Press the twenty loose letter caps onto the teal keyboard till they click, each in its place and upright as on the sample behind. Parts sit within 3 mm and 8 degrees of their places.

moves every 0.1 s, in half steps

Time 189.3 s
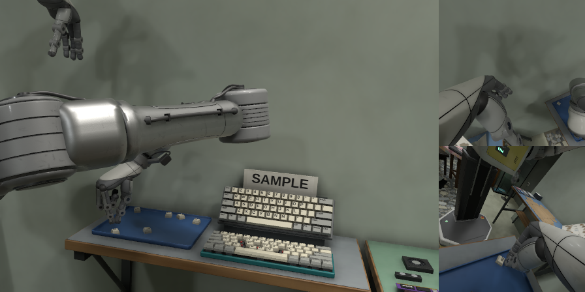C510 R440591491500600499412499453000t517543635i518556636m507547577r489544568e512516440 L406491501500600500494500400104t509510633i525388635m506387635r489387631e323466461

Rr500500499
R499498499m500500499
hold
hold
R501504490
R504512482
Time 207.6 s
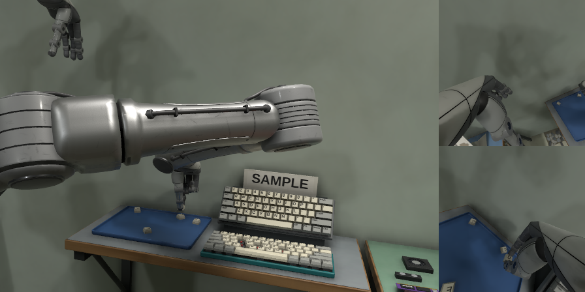C510 R482585510500600501512499599003t516537634i517565636m507547576r489544568e529514414 L406491501500600500494500400104t509510633i525388635m506387635r489387631e322465462

R578486419500510500500e528460410
R581490414499510499500
R582492412499510499500
R582496412499510501500
R581502417499510501500
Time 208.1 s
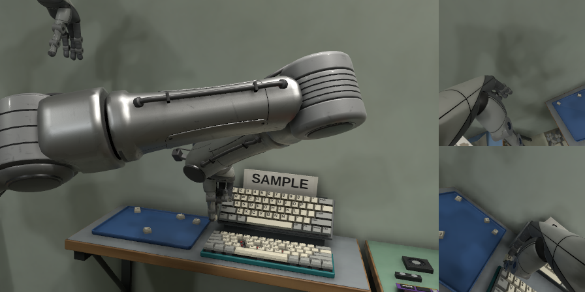C510 R504583487500600501521499598003t516537634i517565636m507547576r489544568e534504388 L406491501500600500494500400104t509510633i525388635m506387635r489387631e322465462

R575506422497510500500
R562510432499510499500
R552514442500508500500
R537518458
R524520473499502501500
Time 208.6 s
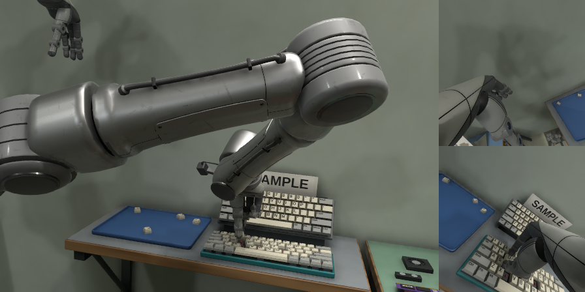C510 R518587472500600500527500596003t516537634i517565636m507547576r489544568e533496371 L406491501500600500494500400104t509510633i525388635m506387635r489387631e322465462

R510514487
R501504496
hold
hold
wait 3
R499500499
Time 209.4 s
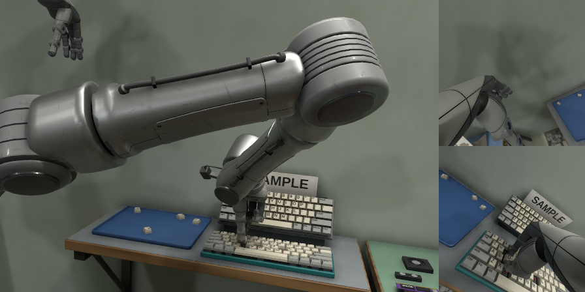C510 R520589471499600500528500596003t516537634i517565636m507547576r489544568e533496371 L406491501500600500494500400104t509510633i525388635m506387635r489387631e322465462

R497502497501500499500
R497502497t500502499i501498499
Rt500501500i500499500
Rt500499500i500501500
R499498499
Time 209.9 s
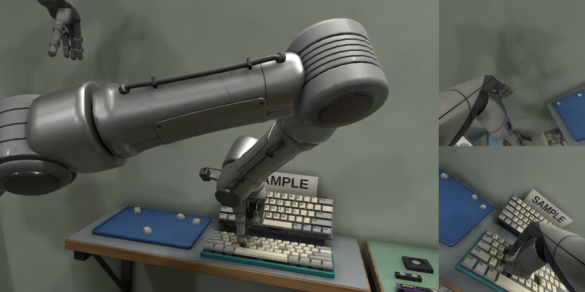C510 R519589471500600500528500596004t516536634i517566636m507547576r489544568e533496371 L406491501500600500494500400104t509510633i525388635m506387635r489387631e322465462

Rt500499500i500501500
Rt500499500i500502500
Rt499497500i499503500
Ri499503500
hold
hold
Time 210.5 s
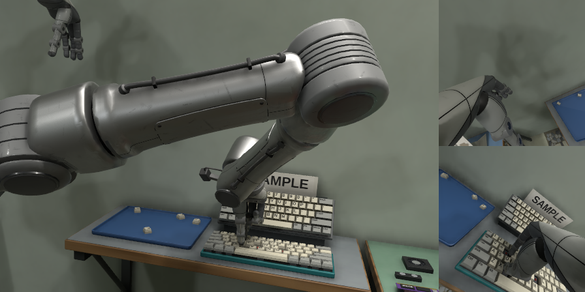C510 R520589471500600500528500596008t516533634i516569636m507547576r489544568e533496371 L406491501500600500494500400104t509510633i525388635m506387635r489387631e322465462

Rt500499500i500501500
R497492497497500500500i500501500
R496486493493500501500
R492488483492500503500m500500501r500500501
R489494475489500503500m500500502r500500502
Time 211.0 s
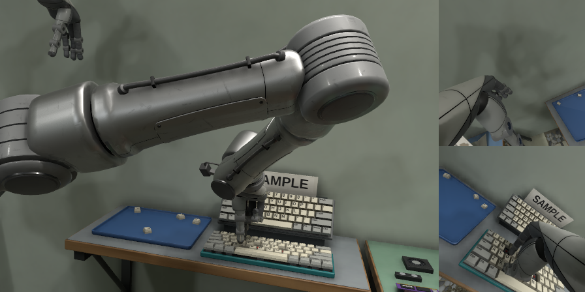C510 R519588469498600495528505596009t516532634i517570636m507547577r489544568e533495370 L406491501500600500494500400104t509510633i525388635m506387635r489387631e322465462

R492498480m500500502r500500503
R496500490496500501500m500500502
R499502496m500500502
R499504499r500500501
R499506499
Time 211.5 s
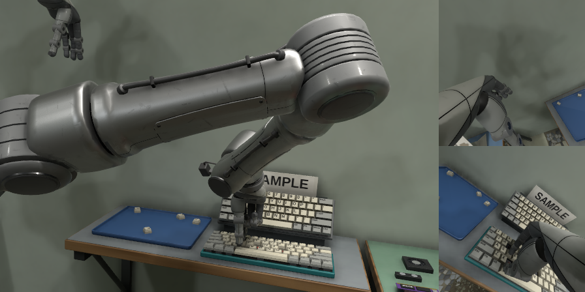C510 R518589467497600492528508596010t516532634i517570636m507547580r489543571e533495370 L406491501500600500494500400104t509510633i525388635m506387635r489387631e322465462

R499506499i500499500
hold
R497504497
hold
Ri499501500
R499502496501500499500
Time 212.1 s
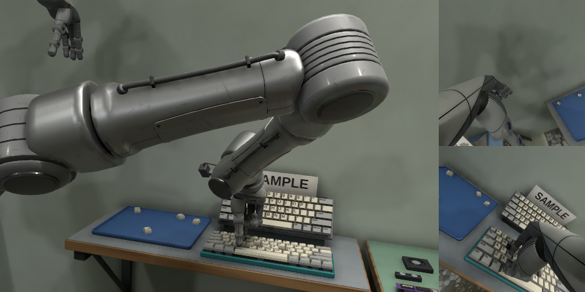C510 R518589468498600493528508596009t516532634i516569635m507547580r489544571e533495370 L406491501500600500494500400104t509510633i525388635m506387635r489387631e322465462

R499494496508500497500
R496484496513500496500t500501500i500498500
R489476503511500497500t501504500i501494500
R477474517
R463476537500498500500t501504500i501494500
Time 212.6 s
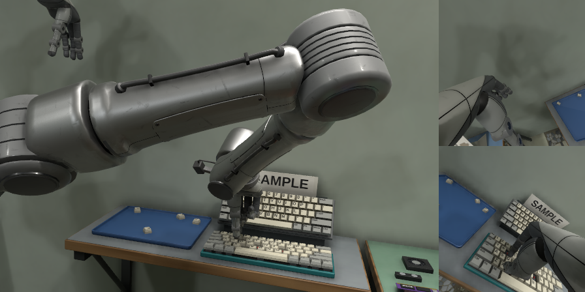C510 R515585470500600500528500596003t516536634i517564636m507547580r489544571e532494368 L406490501500600500494500400104t509510633i525388635m506387635r489387631e322465462

R450482552500496500500t501504500i501495500
R439488569500494500500i500494500
R432492582500494500500t500504500i500494500
R428498595501494499500t500504500e500550613
R426502602501492499500t501504500e491548619
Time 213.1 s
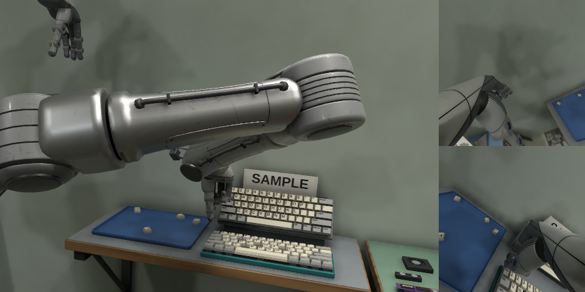C510 R499583492500600500523500597000t517541634i518556636m507547580r489544571e534504388 L406491501500600500494500400104t509510633i525388635m506387635r489387631e322465462

R428506609501492499500t500504500e480548624
R432510607501494499500t500504500e473544617
R441514599501496499500t500502499i501495499m500500499r500500499
R450518586501496499500t500503499m500500498r500500498
R465524564503496500500m500500497r500500497
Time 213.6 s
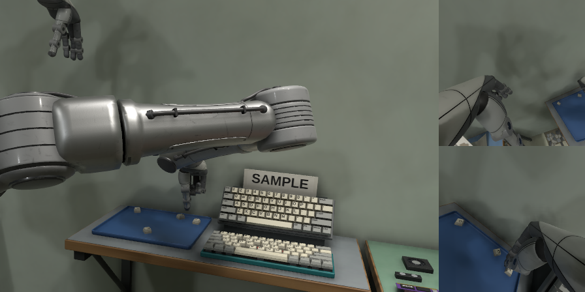C510 R483588518500600499517501598000t517542635i518554635m507547578r489544570e527515418 L406491502500600500494500400104t509510633i525388635m506387635r489387631e322465462

R477524540i500498499
R490516518i500499500
Rt501504499m500500501r500500501
Rm500500502
Rt500505499i500498499
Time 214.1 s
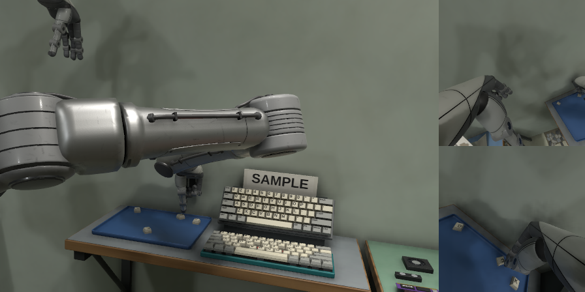C510 R481591522500600500517500599000t517542635i518555635m507547578r489544569e525519423 L406491501500600500494500400104t509510633i525388635m506387635r489387631e322465462

Rt501505499m500500499
Rt500504499i500499500m500500499
R500498497t501503499i500501500m500501500
Rm500500502r500500501
Rt500504499i500499500
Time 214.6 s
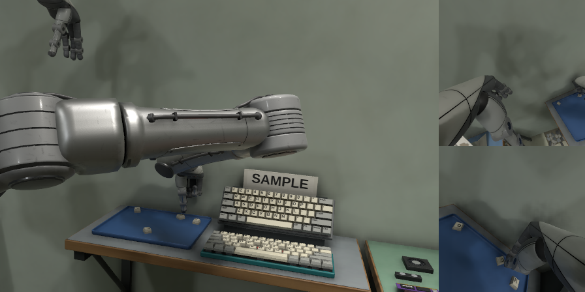C510 R482591522500600500517500599000t517541635i518554635m507547579r489544570e525519423 L406491501500600500494500400104t509510633i525388635m506387635r489387631e322465462

Rr500500501
Rt501505499i500499500
Rt501505499i501496499m500500499r500500499
R493500499m500500498r500500498
R484506501m500500497
R483512503m500500498
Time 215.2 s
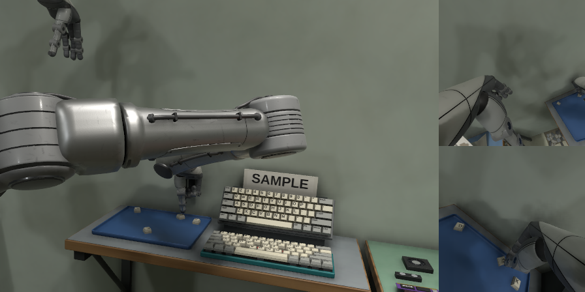C510 R480591522500600500517500599000t517543635i518556636m507547577r489544569e524520424 L406491501500600500494500400104t509510633i525388635m506387635r489387631e322465462

R490514501
R496512496
R497504492
R496502484i501493498
R494502483r500500499
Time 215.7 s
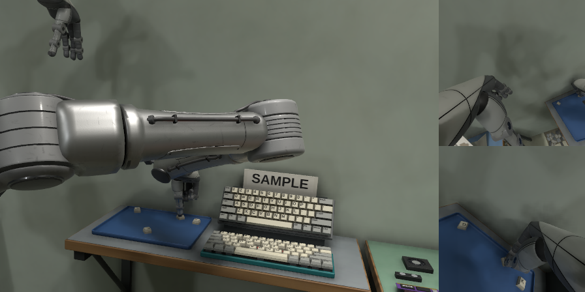C510 R479594522500600500517500599000t517543635i518556636m507547577r489544569e524521424 L406491501500600500494500400104t509510633i525388635m506387635r489387631e322465462

R494500483
R496500484m500500499
R497498489
R496490493
R499484496t500503499i500495499
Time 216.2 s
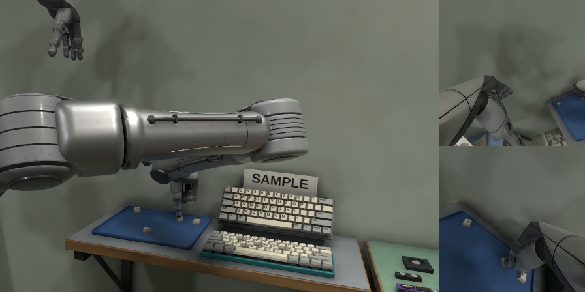C510 R479593519500600500517500599000t517543635i518555636m507547576r489544568e525521422 L406491501500600500494500400104t509510633i525388635m506387635r489387631e322465462

R507480496t499498499i499503500m500500502r500500501
R508484494t498491499i498512500m500500504r500500503
Rt498490499i498514500m500500504r500500504
Ri499512500
Ri499506500r500500501
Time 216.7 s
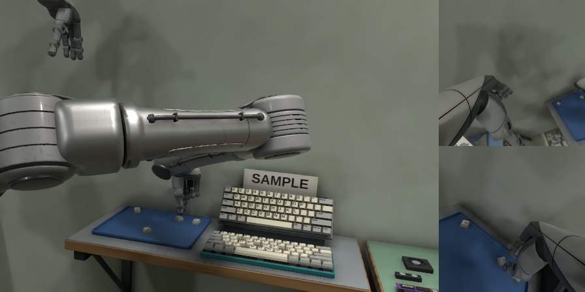C510 R480591518500600500517500599008t516533634i517567636m507547580r489543571e526519421 L406491501500600500494500400104t509510633i525388635m506387635r489387631e322465462

Rt500499500
hold
hold
R499498499500490500500
R497498500500480500500
R496500499500466500500
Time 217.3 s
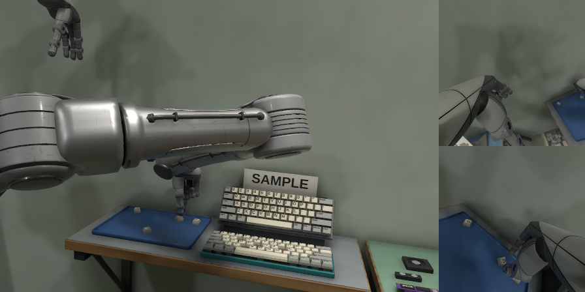C510 R480591519500600500510500600010t515532634i516569636m507547580r489543572e526519420 L406491501500600500494500400104t509510633i525388635m506387635r489387631e322465462

R494502497500454500500e501486496
R493502499500446500500
R494500500500442500500
R493502499500444500500
R494500500501450501500
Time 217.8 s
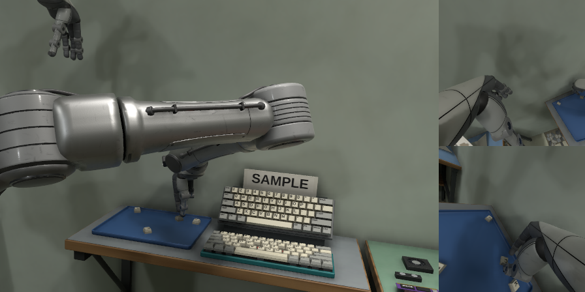C510 R479592519500600500463501593010t515532634i516569636m507547580r489543572e526514420 L406491501500600500494500400104t509510633i525388635m506387635r489387631e322465462

R494500500501462501500
R496500499500474500500
R496508499500486500500e492498514
R497516497
R497516497
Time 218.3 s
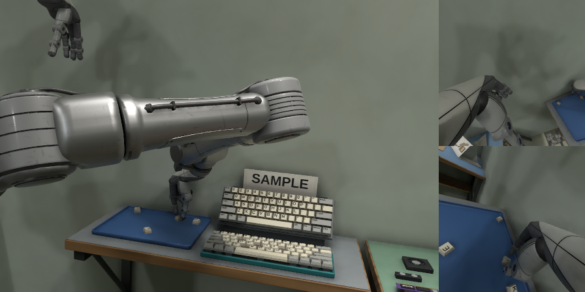C510 R478595519500600500444499583010t515532634i516569636m507547580r489543572e524512422 L406491501500600500494500400104t509510633i525388635m506387635r489387631e322465462

R499510499t500502500i500497500
Rt501505500i501495500
R499500496
Ri500496499m500500499r500500499
Ri500496499m500500498r500500498
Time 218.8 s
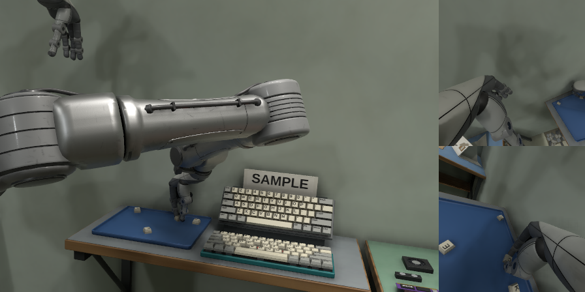C510 R478596519500600500444500583004t516535634i517565636m507547580r489543571e524513422 L406491501500600500494500400104t509510633i525388635m506387635r489387631e322465462

Rt500503499m500500497r500500497
R499496499t500503499m500500497
R499492499r500501498
R497484497
R497476497
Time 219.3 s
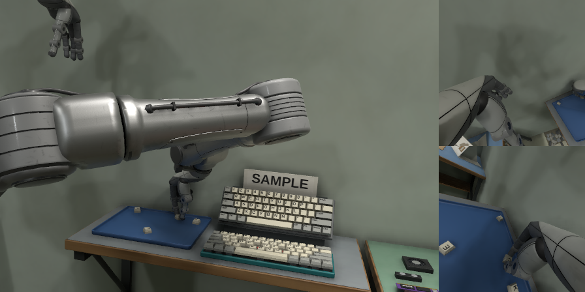C510 R478594519500600500444500583004t516536634i517564636m507547576r489544568e525512422 L406491501500600500494500400104t509510633i525388635m506387635r489387631e322465462

R497472497
R496478499
hold
hold
hold
hold
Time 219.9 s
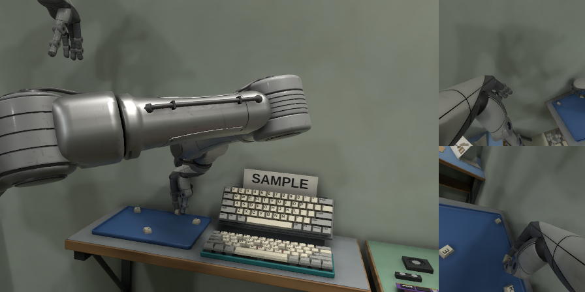C510 R478591519500600500444500583004t516536634i517564636m507547576r489544568e525511421 L406491501500600500494500400104t509510633i525388635m506387635r489387631e322465462

hold
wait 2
R501488493500494500500
R506480486500486500500
R514476477499476499500
R521478470499466499500
